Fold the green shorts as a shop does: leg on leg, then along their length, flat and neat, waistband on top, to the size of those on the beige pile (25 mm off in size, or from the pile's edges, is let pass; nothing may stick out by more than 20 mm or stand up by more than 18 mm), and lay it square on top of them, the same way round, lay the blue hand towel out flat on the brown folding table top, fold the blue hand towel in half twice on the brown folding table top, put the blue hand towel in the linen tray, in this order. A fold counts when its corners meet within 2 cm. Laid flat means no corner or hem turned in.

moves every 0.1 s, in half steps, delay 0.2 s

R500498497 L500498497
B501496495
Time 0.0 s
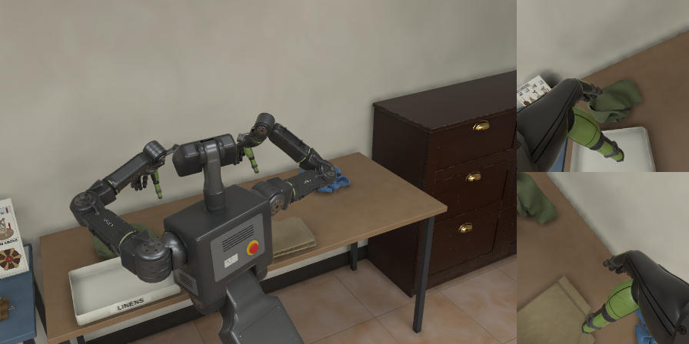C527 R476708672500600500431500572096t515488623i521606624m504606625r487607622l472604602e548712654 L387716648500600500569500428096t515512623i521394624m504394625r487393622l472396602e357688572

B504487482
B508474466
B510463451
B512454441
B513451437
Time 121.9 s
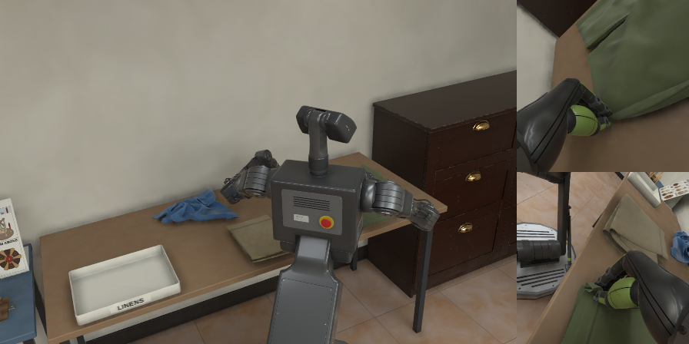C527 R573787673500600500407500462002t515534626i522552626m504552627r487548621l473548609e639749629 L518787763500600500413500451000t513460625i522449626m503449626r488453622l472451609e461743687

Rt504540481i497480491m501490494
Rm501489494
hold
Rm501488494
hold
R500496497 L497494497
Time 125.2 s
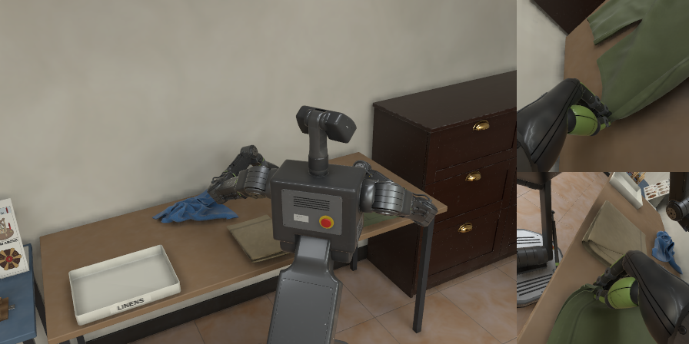C527 R567772676496600500404496471000t515538626i523552626m504554626r487548621l473548609e638747633 L503778761501600500414501448000t513460625i521449626m503449626r488453622l472451609e449740682

R522452536501514506500e500484513 L513476513501494498500
R522454536501514506500 L511478512501494498500
R524456537501512506500 L513478513
R525456536501512506500 L513476513501496498500
R525454533501514506500 L514474514501494498500
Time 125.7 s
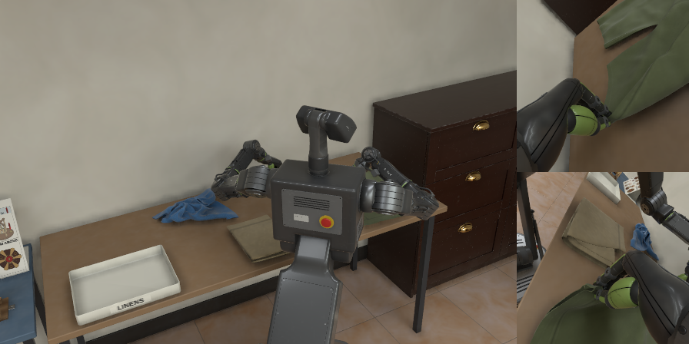C527 R574760687490599501402490484000t515538626i523552626m504554627r487548621l473548609e640741636 L506772765502600502417503444000t513460625i521449626m503449626r488453622l472451609e452738686

R523452532501514506500 L514474514503494500500
R522450530501514506500 L513474513503494500500
R520450532501514506500 L510476513
R520454532501512506500 L511476512500496500500
R522456533502512507500 L513474513501494498500
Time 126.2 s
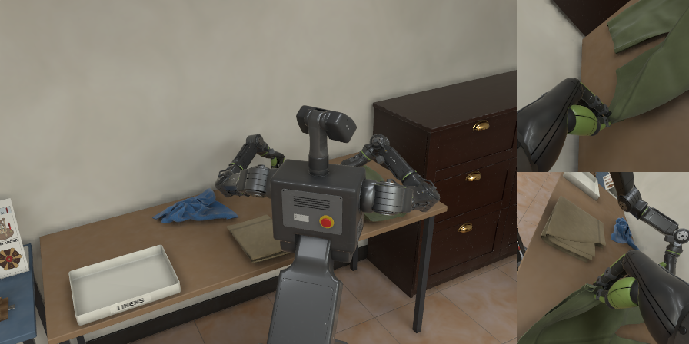C527 R580747696485599503401485497000t514538626i523552626m504554627r487548621l473548609e641735639 L509766770503600503420504440000t513460625i521449626m503449626r488453622l472451609e456736689

R523456532502514507500 L511476514501494498500
R526452531501514506500 L511476514501496498500
R524450530501514506500 L513476513501496498500
R523452532501514506500 L513476513503494500500
R522452533501514506500 L513476513503494500500
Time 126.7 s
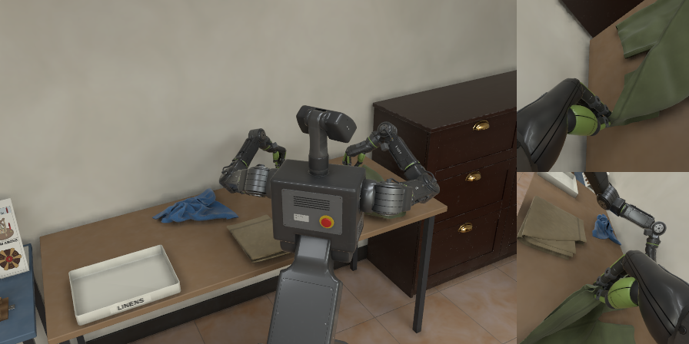C527 R586735706480598505403479509000t514538626i523552626m504554627r487548621l473548609e641728643 L512760774504600503423506437000t513460625i521449626m503449626r488453622l472451609e460733693

R522452533501514506500 L511478514501494498500
R523454535501514506500 L513478513
R527454537501514506500 L514476514501496498500
R527452537502514507500 L514476514503494500500
R523452535502512507500 L516478513503494500500
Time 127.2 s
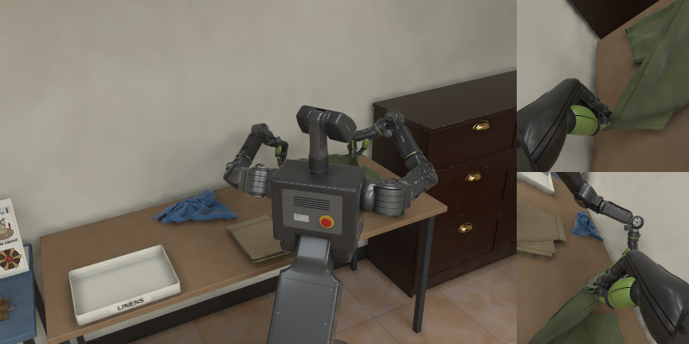C527 R591724715475597507405474520000t514538625i523552626m504554627r487548621l473548609e640719647 L515755778505600504426507434000t513460625i521449626m503449626r488453622l472451609e465730696

R523452535501512506500 L514478511501496498500
R523452535502514504500 L511478512501496498500
R522454530502514504500 L510478513501496498500
R521460525502512504500 L510480510502496501500
R517468517502508504500 L507482508502496501500
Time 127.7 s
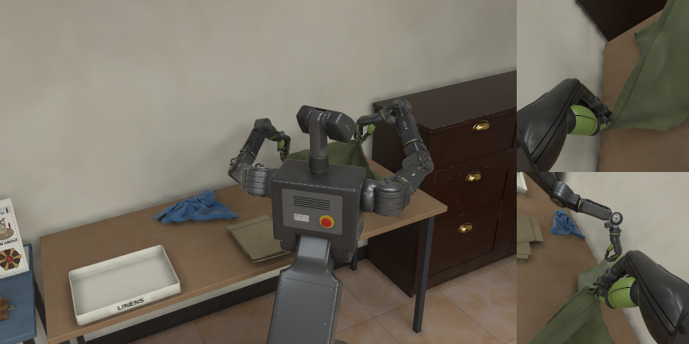C527 R598711728470595512411468533000t514538625i523552626m504555627r487548621l473548609e637708651 L519750783506600506429509430000t513460625i521449626m503449626r488453622l472451609e470727699

R512476510500506503500 L505486507
R507486503 L503492503501498498500
hold
hold
hold
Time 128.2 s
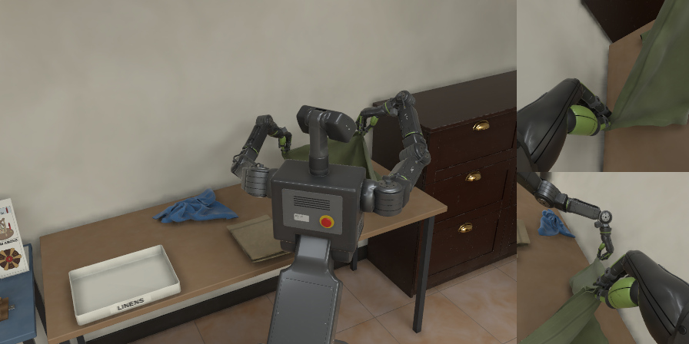C527 R601705732469594513414466538000t513538625i523552626m504555627r487548621l473548609e634700653 L521747786506600506431509428000t513460625i521449626m503449626r488453622l472451609e473724700

hold
hold
R501496496
L499496494
hold
hold
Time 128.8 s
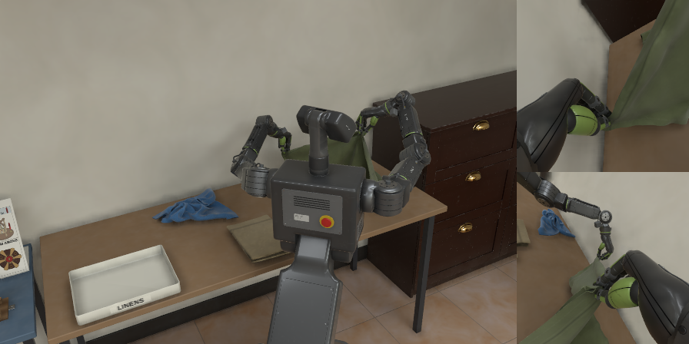C527 R601705732469594513414466538000t513538625i523552626m504555627r487548621l473548609e634700653 L520747786506600507431509428000t513460625i521449626m503449626r488453622l472451609e472724700

hold
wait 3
R502502488501498498500 L502496494
R502510478500494497500 L503496490499502502500
R502520468498490496500 L504498488499504502500
R502526463499486494500 L506496489500506500500
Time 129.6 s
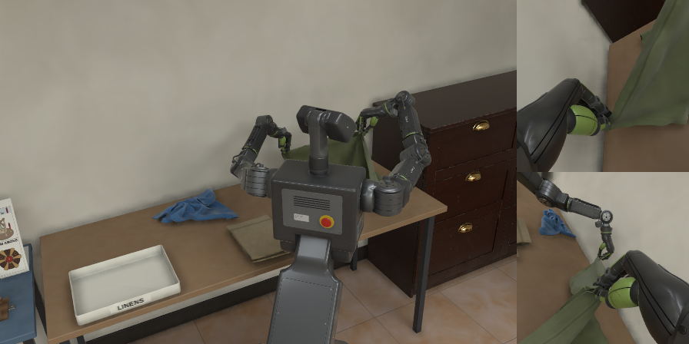C527 R601705731469594513413467536000t513538625i523552626m504555627r487548621l473548609e634701653 L520747785506600506431509428000t513460625i521449626m503449626r488453622l472451609e472724700

R499532460499484494500 L507496488500506500500
R496532458498482493500 L509496486499506502500
R495534455498482493500e508530493 L510498485499506502500
R495534452498482493500 L510498485499506502500
R494534454499482492500 L510498485499506502500
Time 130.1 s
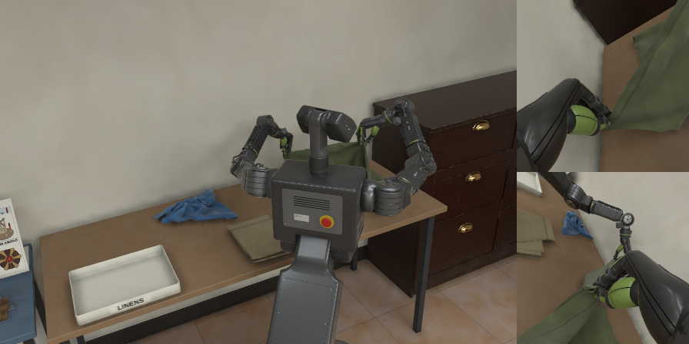C527 R600713722473596508408472525000t514538625i523552626m504555627r487548621l473548609e639708650 L522747783506600505428508431000t513460625i521449626m503449626r488453622l472451609e472725700

R494532457499480492500 L509496486499506502500
R493534458498480493500 L509496486499506502500
R491534457498482493500 L506496487500506500500
R491532457498482493500 L506496487500506500500
R494534459498482493500 L506496487499506502500
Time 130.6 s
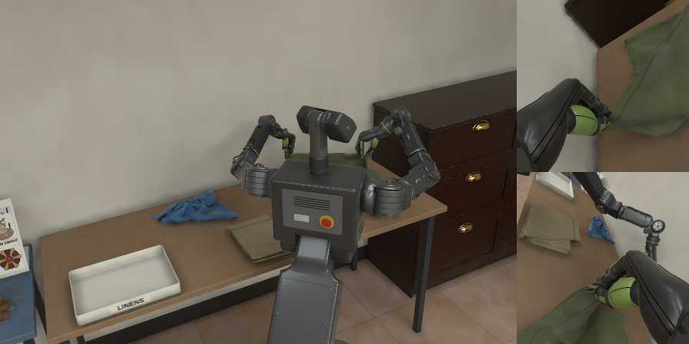C527 R598724709480598502402480507000t514538625i523552626m504555627r487547621l473548609e642716646 L524747779505600503423506436000t513460625i521449626m503449626r488453622l472451609e472725700

R493538461499484494500 L509498486499506502500
R490540461501486493500 L509498486499506502500
R490540458501484493500e515514481 L509498486499508502500
R490536458501484493500 L507496488500508503500
R487536459501484493500 L507498488500506503500
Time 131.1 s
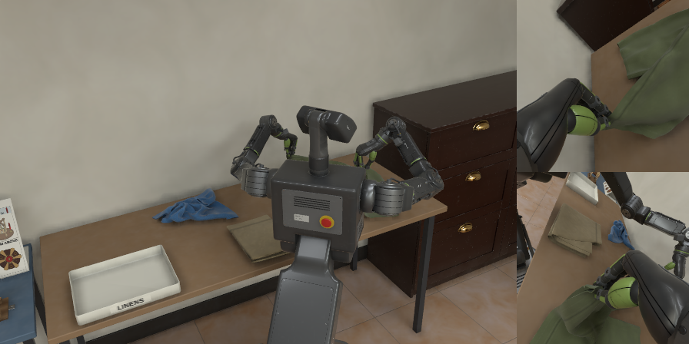C527 R596735699487599500401487492000t514538625i523552626m504555627r487547621l473548609e644723642 L526747776504600502420504441000t513460625i521449626m503449626r488453622l472451609e472726700

R484538459501484493500 L507498488499506502500
R484538459502484494500 L507500488499506502500
R484536459502486494500 L507500488499506502500
R484536459501486493500 L509500486499506502500
R483536461501486493500 L506500487499506502500
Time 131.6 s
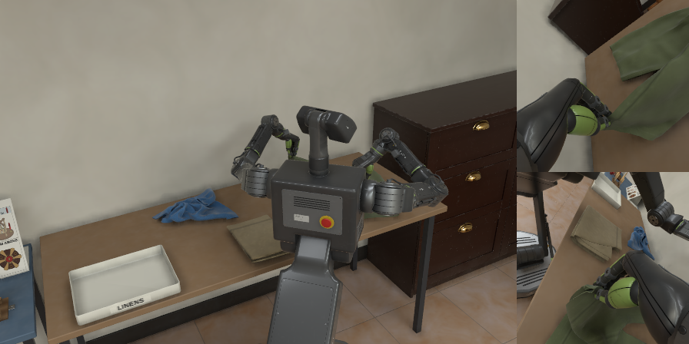C527 R593746688493600500403493477000t514538625i523552626m504555627r487547621l473548609e647728637 L528747774502600501416503446000t513460625i521449626m503449626r488453622l472451609e473726700

R484534466499486494500 L504500488499506502500
R483530471501486496500 L505498491499506502500
R486522476501490496500 L503498493
R491516480500494497500 L503498493500502500500
R496508486498496499500
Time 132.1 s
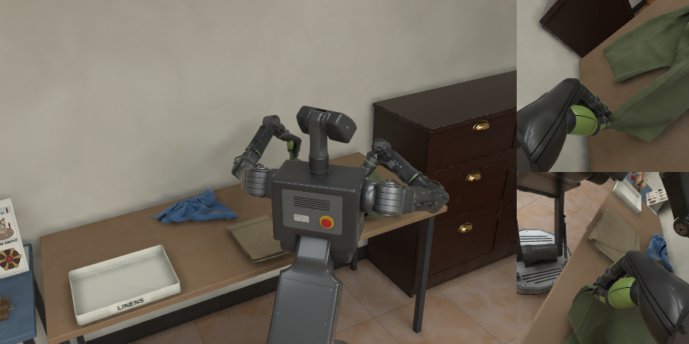C527 R588756679499600500407499464000t514538625i523552626m504555627r487547621l473548609e647733634 L529748771501600500413501451000t513460625i521449626m503449626r488453622l472451609e473726700

R499500494500498500500
hold
hold
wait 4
R493506492 L491506492
R486514489 L482518488
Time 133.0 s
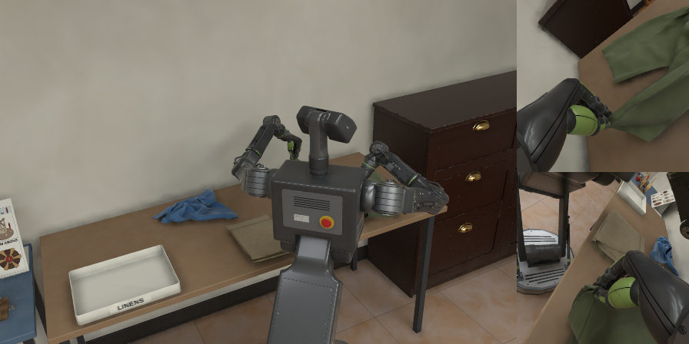C527 R587757678500600500407500462000t514538625i523552626m504555627r487547621l473548609e647735633 L530748771501600500413501451000t513460625i521449626m503449626r488453622l472451609e473726700

R477520487 L471528482
R471524484 L465534477e460518480
R468528482 L461538476
R468530479 L459540474
R468530479 L462544474
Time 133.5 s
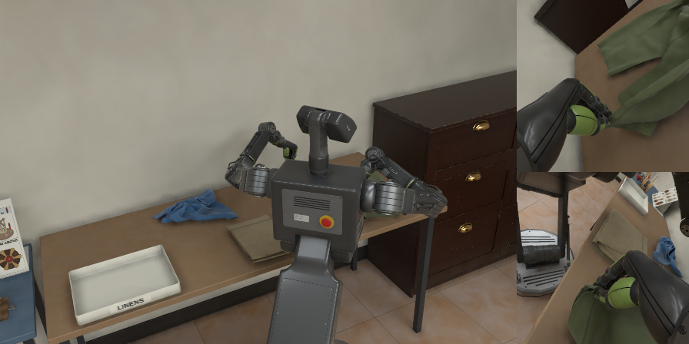C527 R582763675500600500407500462000t514538625i523552626m504555627r487547621l473548609e646737633 L523755767501600500413501451000t513460625i521449626m503449626r488453622l472451609e466731696

R471528482 L463544475
R474528484 L465542479
R476530485 L467538484
R477528484 L470534483
R479528485 L470534483
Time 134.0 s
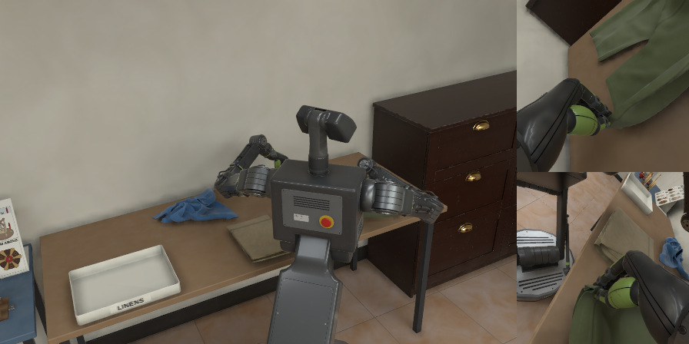C527 R573771671500600500407500462000t514538625i523552626m504555627r487547621l473548609e643743631 L512768761501600500413501451000t513460625i521449626m503449626r488453622l472451609e455737688

R479528488 L471534484
R480528489 L477532484
R483526489 L480532486
R482524488 L480532486
R485518490 L483528489
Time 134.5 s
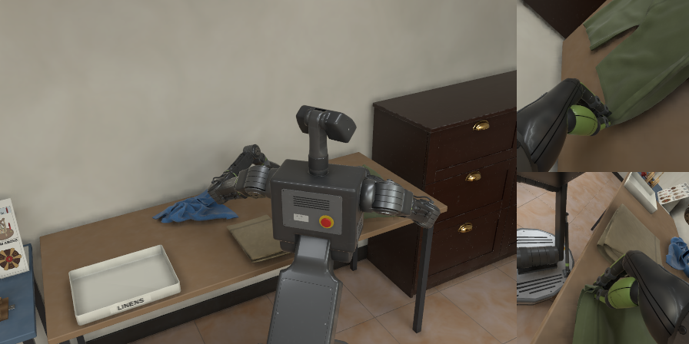C527 R567780668500600500407500462000t514538625i523552626m504555627r487547621l473548609e640747630 L505778757501600500413501451000t513460625i521449626m503449626r488453622l472451609e449740682

R486514491 L488522490
R491512492 L488516493
R494510495 L491510495
R497504495 L495504496
hold
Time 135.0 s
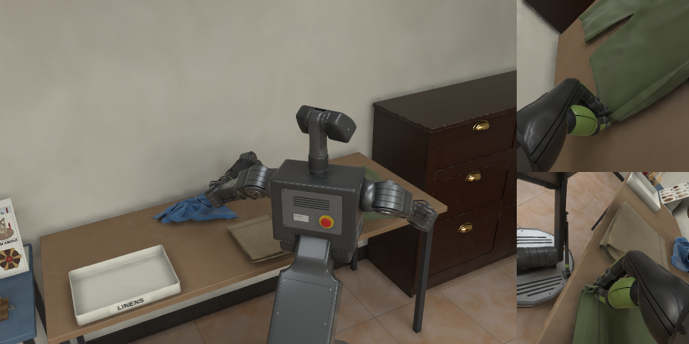C527 R563785666500600500407500462000t514538625i523552626m504555627r487547621l473548609e638750629 L500785755501600500413501451000t513460625i521449626m503449626r488453622l472451609e446742679

L500498497
hold
R501498498
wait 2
Rt505534484i496482492m501488494r500501501l499502500 Lt506467484i498518492m502508496r500499500l500499501
Rt503517493i498496498m500498497r500509501l498508501 Lt504484493i499505497m501498498r499492501l498492501
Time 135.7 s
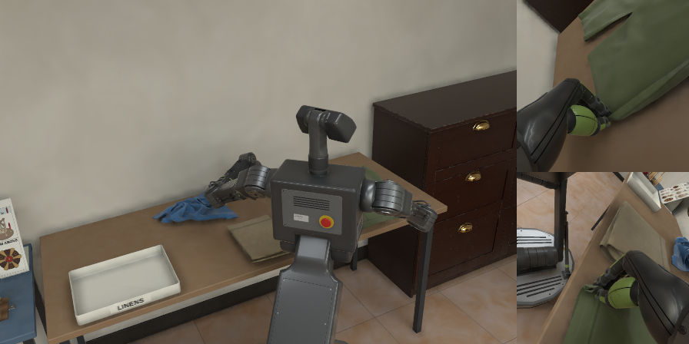C527 R563785666500600500407500462000t514538625i523552626m504555627r487547621l473548609e637751629 L500785755501600500413501451000t513460625i521449626m503449626r488453622l472451609e446742678

Rt501495498i498511500m500509498r499516501l498518501 Lt502507499i500489501m501489500r499482501l499483501
Rt501485499i499516500m500511498r500517500l500519500 Lt502517499i499486499m500485500r499480501l500481500
Rt502481500i499517500m501514499r501514500 Lt502521500i500482499m500486500r501488499
Ri499512499m500510500r501510499l501507499 Lt500514500m500490500r501492499l501492499
Rt500495500i500504499m500505500l501505499 Lt500504500i500494500l501496499
